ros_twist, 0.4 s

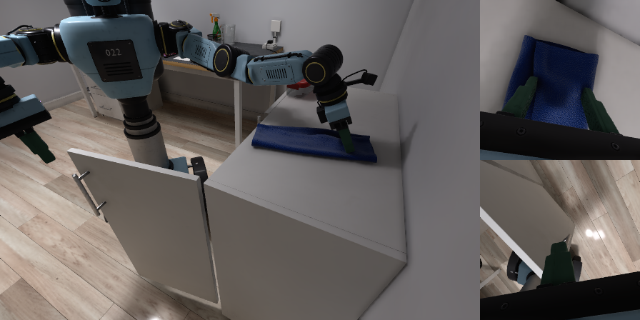R 518 -126 855, 6 19 -98, 43 -89 -15, 0. L 633 587 831, 26 41 -87, 85 -52 1, 63. Camera 1031 169 1155, -76 23 -61, 29 96 -1

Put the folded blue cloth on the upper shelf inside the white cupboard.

right_twist: {linear: {x: 0.000, y: 0.000, z: 0.000}, angular: {x: 0.00, y: 0.00, z: 0.00}}
right_gripper: {position: 0.000}
left_twist: {linear: {x: 0.008, y: 0.010, z: -0.027}, angular: {x: 0.00, y: 0.01, z: 0.03}}
left_gripper: {position: 0.060}
